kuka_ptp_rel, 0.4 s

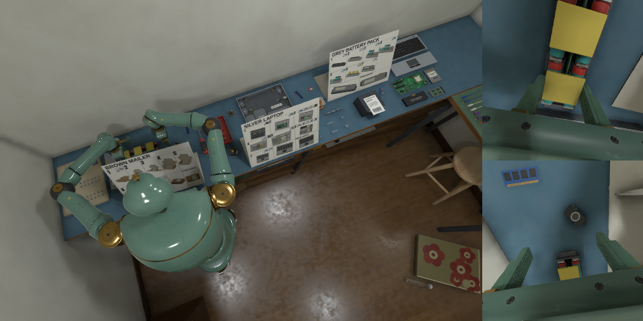R joints 110 15 -95 80 -117 107 121, 554 -43 107, 0 0 -100, -100 0 0, 95. L joints 107 40 -104 90 121 -93 -13, 563 223 27, 0 0 -100, -100 1 0, 51. Torso joints 228. Base. Camera -105 -274 1354, 29 -8 -95, -34 -94 -2

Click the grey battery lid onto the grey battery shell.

L: PTP_REL {A1 0.13, A2 -0.38, A3 0.00, A4 -0.01, A5 0.20, A6 -0.12, A7 0.38}
L: GRIP(69.6)
